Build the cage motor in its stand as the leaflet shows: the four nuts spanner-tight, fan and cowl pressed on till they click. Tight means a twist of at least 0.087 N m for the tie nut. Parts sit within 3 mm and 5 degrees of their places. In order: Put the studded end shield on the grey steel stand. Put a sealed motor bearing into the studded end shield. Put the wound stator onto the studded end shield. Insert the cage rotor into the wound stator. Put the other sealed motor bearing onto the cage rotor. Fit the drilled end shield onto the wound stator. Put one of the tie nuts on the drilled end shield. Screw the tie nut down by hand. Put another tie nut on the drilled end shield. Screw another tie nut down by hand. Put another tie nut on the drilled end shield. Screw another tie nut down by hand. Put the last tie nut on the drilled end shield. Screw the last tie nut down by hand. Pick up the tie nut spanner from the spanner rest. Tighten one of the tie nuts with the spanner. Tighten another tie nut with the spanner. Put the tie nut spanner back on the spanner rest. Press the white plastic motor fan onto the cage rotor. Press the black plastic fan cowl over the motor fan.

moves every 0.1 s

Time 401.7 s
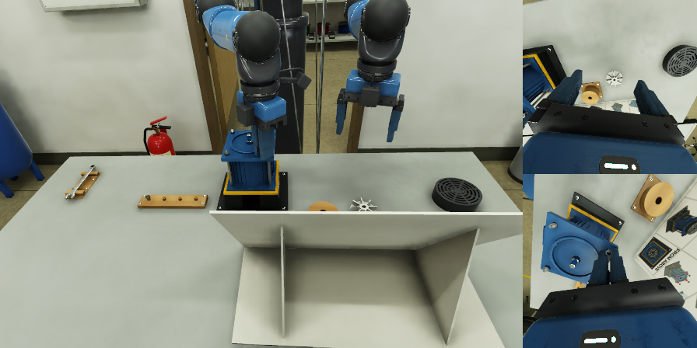C539 R498593382500600499557499418009e472539458 L552592395499600499592500462094e565545473

R502499501500499499506
hold
hold
hold
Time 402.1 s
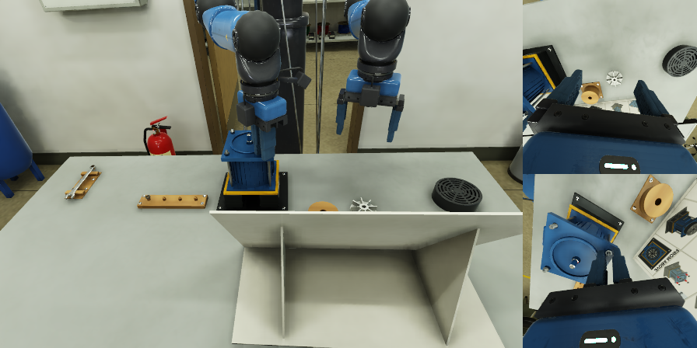C539 R498593382500600499558499418015e472539458 L552592395499600499592500462094e565545473

hold
R500500500500500500500
R500499500
R500496500
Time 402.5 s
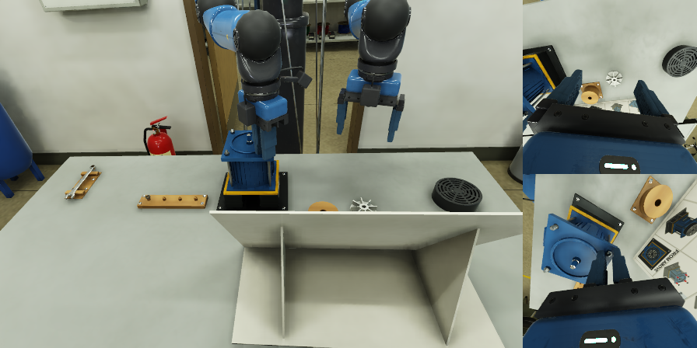C539 R498593383500600499558499418015e472539458 L552592395499600499592500462094e565545473

R500494500500499500500
R500494500500497500500
R500495500500494500500
R500498500500490500500
